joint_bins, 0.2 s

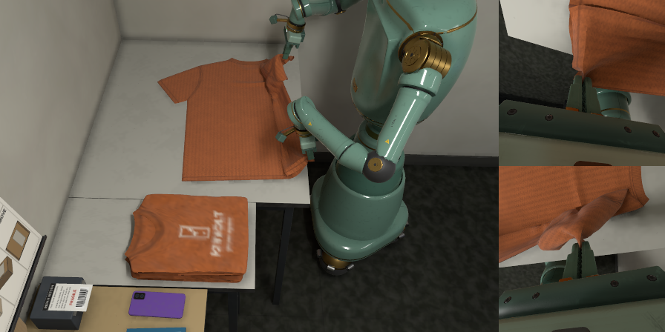R joints 22 44 -31 131 92 -134 99, 368 -243 151, 20 0 -98, 1 -100 0, 3. L joints 32 43 -50 114 109 -133 104, 319 220 79, -24 0 -97, 0 -100 0, 3. Torso joints 394. Base. Camera 592 1281 1255, -4 -65 -76, -100 4 2

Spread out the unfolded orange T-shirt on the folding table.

118 115 143 128 132 109 129 0 128 128 128 128 128 128 128 2 128 128 128 128
